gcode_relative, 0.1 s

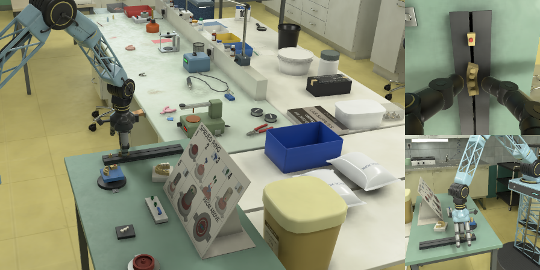R 716 63 902, -1 0 -100, 38 93 0, 22, tips 0 -23 176, 30 125 157, 0 22 179, -30 123 159. Camera -192 -1585 1974, 55 69 -47, 79 -61 3

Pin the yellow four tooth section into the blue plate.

G91 G1 X-0.3 Y-0.1 Z-0.7 A0.0 B0.0 C0.0 S22.0
